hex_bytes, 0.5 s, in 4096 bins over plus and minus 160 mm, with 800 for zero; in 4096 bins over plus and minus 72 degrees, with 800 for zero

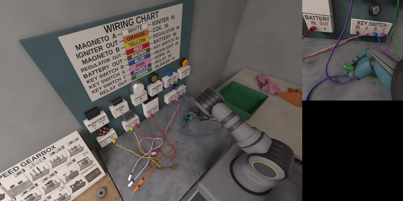R 170 787 598, -60 78 -16, -26 0 97, 10, tips 13 23 104, 13 55 105, 5 37 63. Base. Camera 800, -6 69 72, 100 8 0

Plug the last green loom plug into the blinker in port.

8007FF809800800800F6B7FD8458087FE7D3800800800800800800800
